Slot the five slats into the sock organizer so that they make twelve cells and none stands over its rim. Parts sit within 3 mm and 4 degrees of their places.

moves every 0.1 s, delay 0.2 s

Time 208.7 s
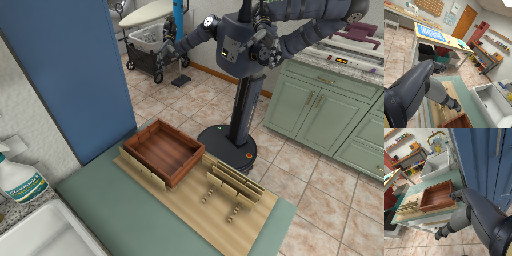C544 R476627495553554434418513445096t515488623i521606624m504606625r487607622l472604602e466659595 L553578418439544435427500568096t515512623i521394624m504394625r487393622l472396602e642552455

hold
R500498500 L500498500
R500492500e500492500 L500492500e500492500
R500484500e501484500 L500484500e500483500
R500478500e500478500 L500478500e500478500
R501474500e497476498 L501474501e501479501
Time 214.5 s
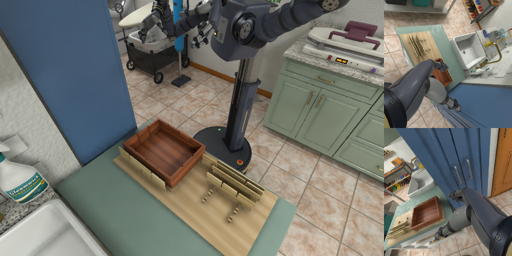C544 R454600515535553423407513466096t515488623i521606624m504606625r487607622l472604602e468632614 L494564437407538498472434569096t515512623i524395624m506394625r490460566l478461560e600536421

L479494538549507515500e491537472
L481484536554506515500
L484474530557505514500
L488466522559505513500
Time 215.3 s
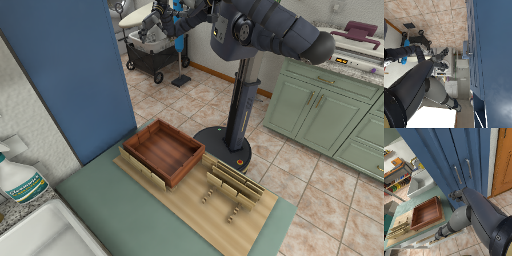C544 R454600515535554423407513466096t515488623i521606624m504606625r487607622l472604602e469632614 L480545459406472521508424435096t515512623i524395624m506394625r490460566l478461560e593565403

L501469442558498514500e492566499
L504483427557495513500e494564506
L507499415557492512500
L509519406557489510500
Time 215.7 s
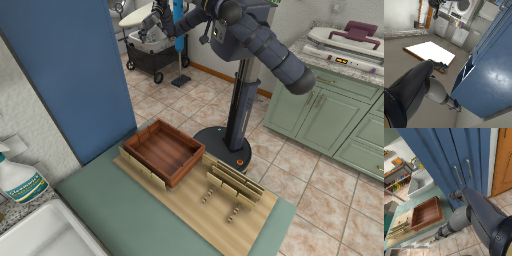C544 R454600515536554423407513466096t515488623i521606624m504606625r487607622l472604602e468632614 L480529437414451484517504401096t515512623i524395624m506394625r490460566l478461560e589591400

L512540402557487508500e500562524
L516562403557485506500e501560529
L520582409555484503500e503555534
L527597418553481500500e504550537
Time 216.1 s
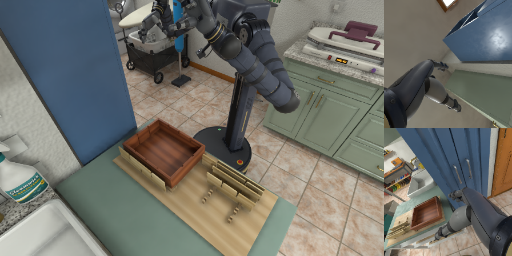C544 R454600515536554423407513466096t515488623i521606624m504606625r487607622l472604602e468632614 L484541395426476437524578442096t515512623i524395624m506394625r490460566l478461560e589617407

L535607428549477495500e502544539
L542609441543475490500e498538537
L547604454536475483500e493532533
L548594466530478477500e488525526
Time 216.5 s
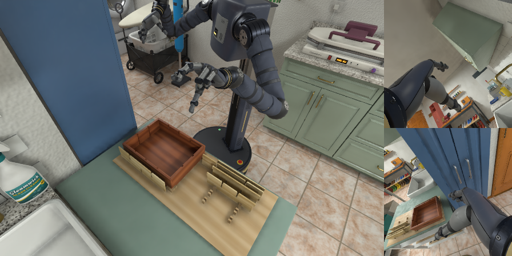C544 R454600515536554423407513466096t515488623i521606624m504606625r487607622l472604602e468632614 L501592358454541421533590527096t515512623i524395624m506394625r490460566l478461560e590643427

L544578477524483474500e484519519
L539563486519489474500e483514513
L533551493517494476500e483510509
L527542498515498479500e484508507
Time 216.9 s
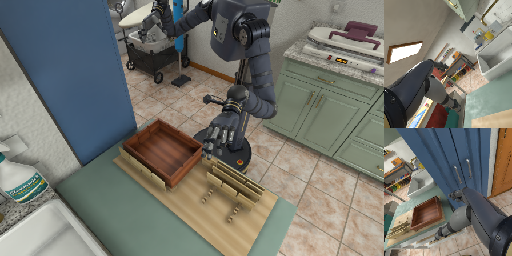C544 R454600515536554423407513466096t515488623i521606624m504606625r487607622l472604602e468632614 L521628347494577437548558566096t515512623i524395624m506394625r490460566l478461560e585652436

L522535501513501481500e485506505
L518531503512503483500e486505504
L515526505512504486500e487504503
L512522506511504488500e489503502
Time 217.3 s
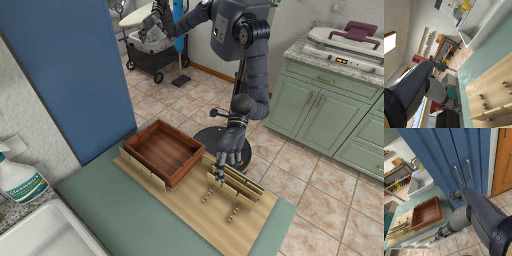C544 R454600515535554423407513466096t515488623i521606624m504606625r487607622l472604602e468632614 L532645348518587454561528574096t515512623i524395624m506394625r490460566l478461560e578655439

L510519506509504490500e490502502
L507516505507505492500e492502502
L505512505506504494500e493501501
L504509504505503495500e495501500
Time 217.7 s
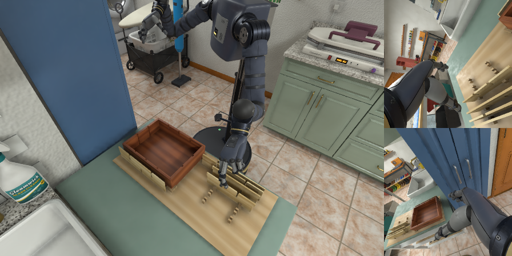C544 R454600515536554423407513466096t515488623i521606624m504606625r487607622l472604602e468632614 L537653350528589464568509573096t515512623i524395624m506394625r490460566l478461560e575656440

L503505503503502497500e497501500
L501503501e498500500
Le499500500
L500500500500500500500
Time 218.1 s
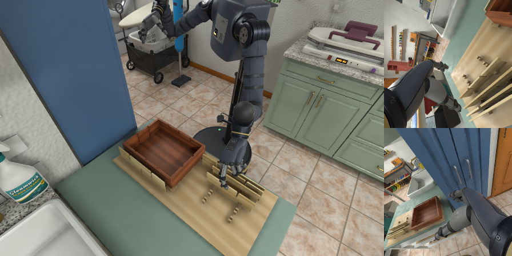C544 R454600515536554423407513466096t515488623i521606624m504606625r487607622l472604602e468632614 L538657352532589468571500570096t515512623i524395624m506394625r490460566l478461560e573656440

hold
hold
L500510500t500495501i500509501m500506500
L500521500t500488501i500515501m500512500
L500530501i500514500m500512500
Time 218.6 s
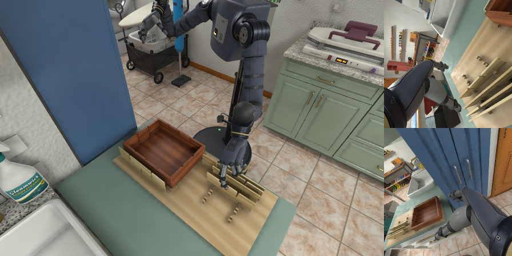C544 R454600515536554423407513466096t515488623i521606624m504606625r487607622l472604602e468632614 L538658352532589468571500570096t515511623i524397625m506395625r490460566l478461560e573657441

L500533500t500487500i500511500m500512500
L500531500t500488500i500512500m500512500
L500523500t500486500i500513500m500512500
L500512500t500487500i500512500m500512500
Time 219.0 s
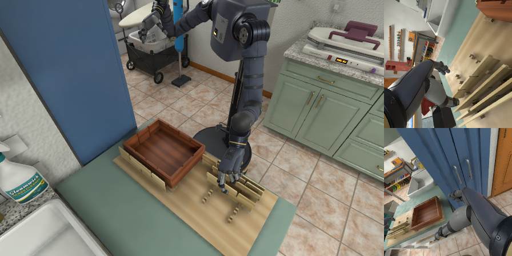C544 R454600515536554423407513466096t515488623i521606624m504606625r487607622l472604602e468632614 L538672352532589468571500570068t515495624i524414625m506411625r490460566l478461560e574659447

Lt500488500i500512500m500512500
L500500501t500490500i500512500m500512500
Lt500491500i500505500m500512500
Lt500491500i500505500m500505500
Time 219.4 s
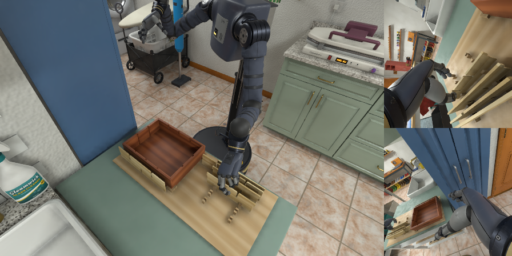C544 R454600515536554423407513466096t515488623i521606624m504606625r487607622l472604602e468632614 L538675352532589468571500570041t515482624i524428625m506424625r490460566l478461560e574660448

Lt500497500i500503500m500505500
Lt500497500m500503500
Lm500501500
L500501500t500494499i499503499m500503499r500500499l501500499
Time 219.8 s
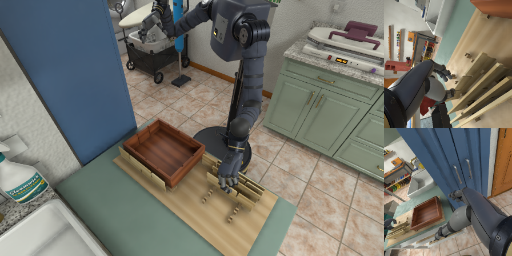C544 R454600515536553423407513466096t515488623i521606624m504606625r487607622l472604602e468632614 L538675352532589468571500570024t515474624i524435625m506434625r490460566l478461560e574660448

L500507502t500496500i500504500m500504500r500499500l501500500
L500513503t500496500m500505500
L500515503500501500500t500497500r500500501
L500515502t500493499i499503499m500503499r500500499l500500499
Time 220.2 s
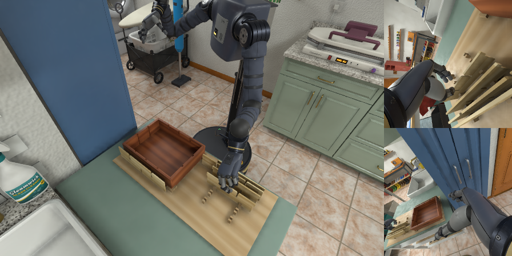C544 R454600515536554423407513466096t515488623i521606624m504606625r487607622l472604602e468632614 L538678353532589468571500570016t515469624i524439625m506438625r490460566l479461560e575661450

L500515501t500499500i499500500m500501500r500501500l499500500
L500514500t500496499i500503499m500503499r500500499l500500499
L500508500t500502501i501499501m500499501r500500501l500500501
Lm500499500l501500500
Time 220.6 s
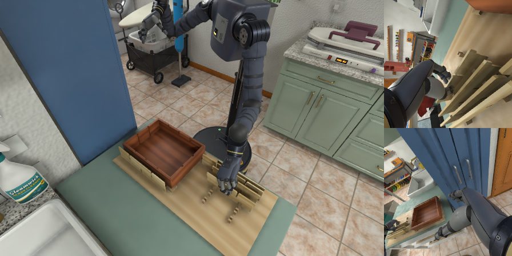C544 R454600515536554423407513466096t515488623i521606624m504606625r487607622l472604602e468632614 L538683353531589468572500570010t515465624i523440625m506440625r490460566l478461559e575661452

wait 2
Lt501488498i498504499m499506498
Lt502483495i497508497m499508496
Lt503483495i497508497m499508496
Lt503482492i498508497m499508496
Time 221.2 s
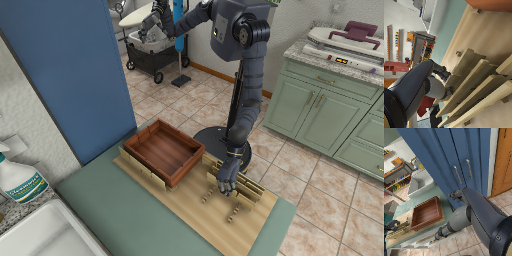C544 R454600515536554423407513466096t515488623i521606624m504606625r487607622l472604602e468632614 L538685353531589467572500570005t516462624i523442625m505442624r490460566l479461560e575661452

Lt503481491i499508497m499508496
L500500500
hold
Li499509497
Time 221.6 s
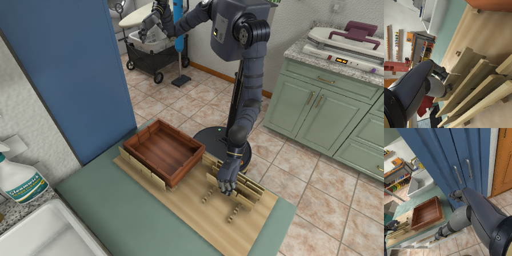C544 R454600515536553423407513466096t515488623i521606624m504606625r487607622l472604602e468632614 L538685353531589467572500570000t516458623i521443625m503444623r490460566l479461560e575661452

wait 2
L500491500
L500481500
L500471500e496497492
L500465501
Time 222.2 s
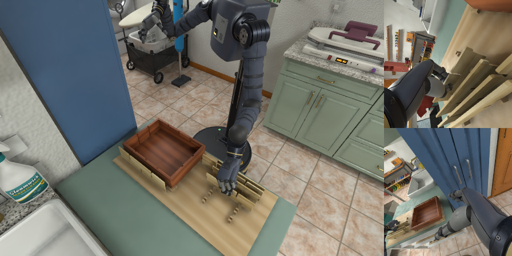C544 R454600515536554423407513466096t515488623i521606624m504606625r487607622l472604602e468632614 L538682353531589467572500570000t516458623i521443625m503444623r490460566l479461560e575661451

L499457501
L497454503501501500500
L488463510501507500500
L478476518500514500500
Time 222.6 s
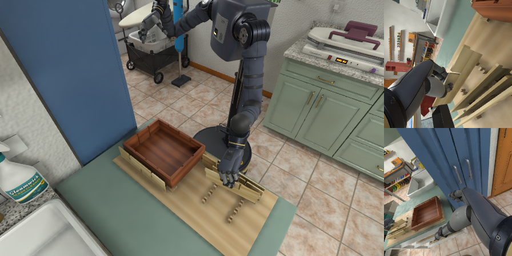C544 R454600515536553423407513466096t515488623i521606624m504606625r487607622l472604602e468632614 L538666354531589467572500569000t516458623i521442625m503445623r490460566l479461560e574658445

L472487522500518500500
L470495524500518500500
L469499525500518500500
L469501525501518500500
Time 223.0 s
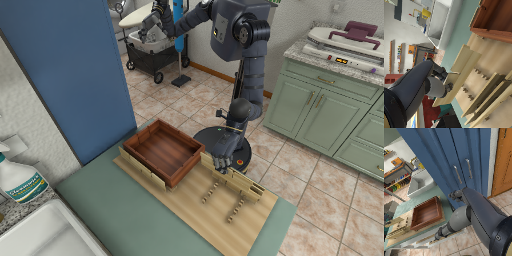C544 R454600515536553423407513466096t515488623i521606624m504606625r487607622l472604602e468632614 L528657361524589461585500553000t517458622i521442625m503445623r490460566l479461560e574658443

L469501525501518500500e497501502
L469500525500518500500e496501502
L469500525500518500500e496501500
L470500524500518500500e495500498
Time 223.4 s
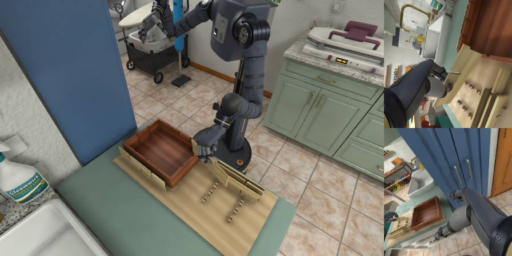C544 R454600515536554423407513466096t515488623i521606624m504606625r487607622l472604602e468632614 L514657372513589457596500528000t517458622i521442625m503445623r490460566l479461560e573658445

L470499524500519500500e494499497
L469499524500519500500
L469500523501518500500
L470500523501518501500
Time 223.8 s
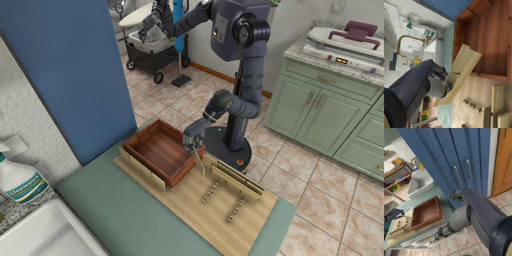C544 R454600515536554423407513466096t515488623i521606624m504606625r487607622l472604602e468632614 L502657381503589454600499504000t517458622i521442625m503445623r490460566l479461560e572658444

L470500523500518501500
L470500523500518500500
L469501523500518500500
L470502523501518500500e483498497
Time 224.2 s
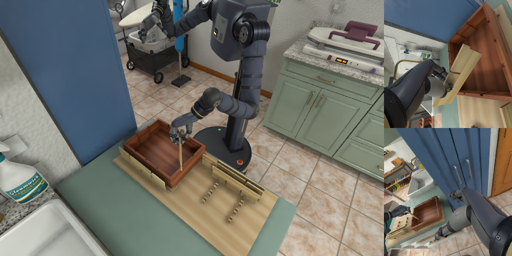C544 R454600515535554423407513466096t515488623i521606624m504606625r487607622l472604602e468632614 L486657393489589456596499474000t517458622i521442625m503445623r490460566l479461560e567656440

L475503520501515500500
L480503516500512501500
L486503511500507501500
L491502507500503500500
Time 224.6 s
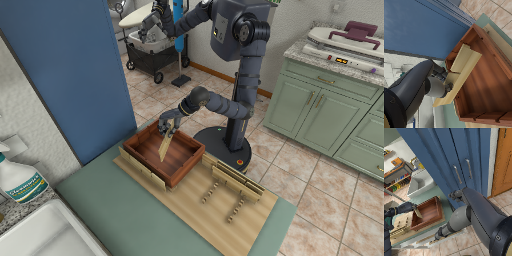C544 R454600515535554423407513466096t515488623i521606624m504606625r487607622l472604602e468632614 L475658401480589460588499453000t517458622i521442625m503445623r490460566l479461560e561656439

L496501504
hold
hold
hold
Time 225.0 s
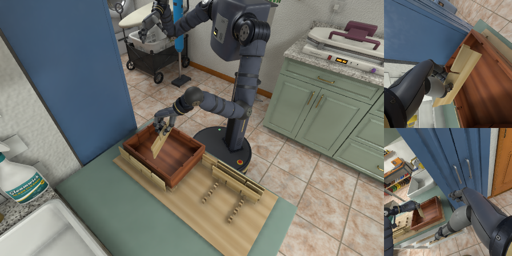C544 R454600515536554423407513466096t515488623i521606624m504606625r487607622l472604602e468632614 L470659405477589461585499447000t517458622i521442625m503445623r490460566l479461560e559655439

L499508500504504503500
L498516500507508504500
L499519500505506502500
L500519500502504501500
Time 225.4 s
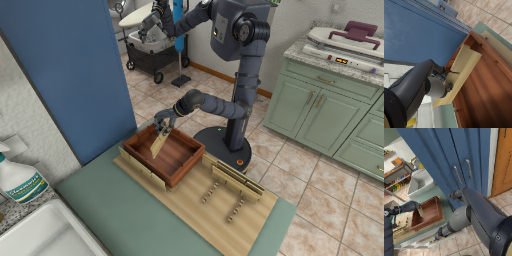C544 R454600515536553423407513466096t515488623i521606624m504606625r487607622l472604602e468632614 L470662405472590467582504442000t517458622i521442625m503445623r490460566l479461560e560656439

L500517500501509500500
L500513500500515500500
L500511499500517500500
L500512499500515500500
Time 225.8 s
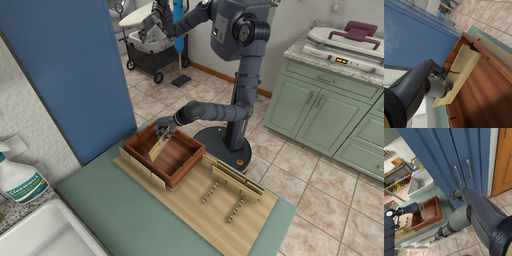C544 R454600515536553423407513466096t515488623i521606624m504606625r487607622l472604602e468632614 L469669405468591473573506432000t517458622i521442625m503445623r490460566l479461560e561655438

L501511499500511500500
L501510500500508500500
L500506501
L500503501
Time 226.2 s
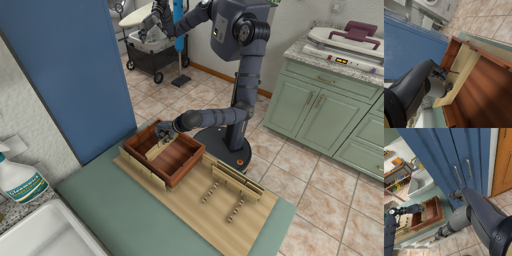C544 R454600515536554423407513466096t515488623i521606624m504606625r487607622l472604602e468632614 L469674405463591479559506420000t517458622i521442625m503445622r490460566l479461560e561653435

hold
hold
hold
L501501500500501500500
L500503500500502500500e497501502
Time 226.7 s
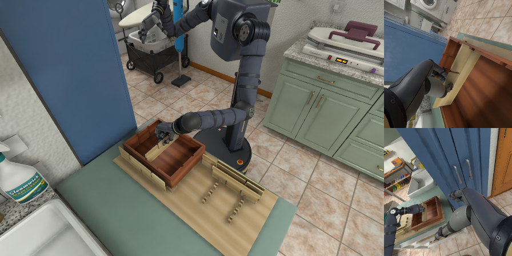C544 R454600515536554423407513466096t515488623i521606624m504606625r487607622l472604602e468632614 L469675405463591480559506419000t517458622i521442625m503445622r490460566l479461560e561653435

L500505500500502499500
L500505500
L501505500
L501505500
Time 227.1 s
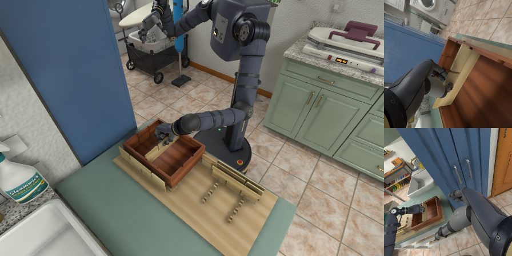C544 R454600515536553423407513466096t515488623i521606624m504606625r487607622l472604602e468632614 L469677405464591480557505418000t517457622i521442625m503445622r490460566l479461560e560653435

L500505500
L500505500499501500500
L500505500
L500505500500500500500
